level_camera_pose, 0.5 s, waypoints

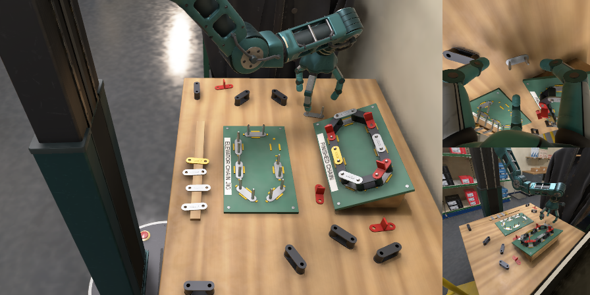R 269 678 891, 5 99 -9, 53 -10 -84, 97, tips 0 -61 153, 48 28 153, -47 27 153. Base. Camera 752, 0 70 71, 100 -1 0
R567669473505599491553490416097t500500500i500500500m500500500 B500500500

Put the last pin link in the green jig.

R565669474505600495571493430058t500517500i480489500m520489500
